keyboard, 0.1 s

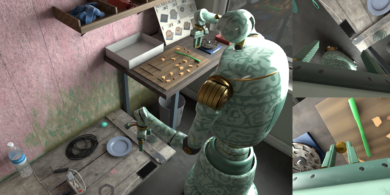R 344 839 1501, 0 100 -1, -85 -1 -53, 27. L -23 1116 896, 0 100 0, 16 0 99, 110. Base. Camera 1746, 0 66 75, 100 0 0

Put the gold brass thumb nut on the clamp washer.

R> d19 w20 q6 x9
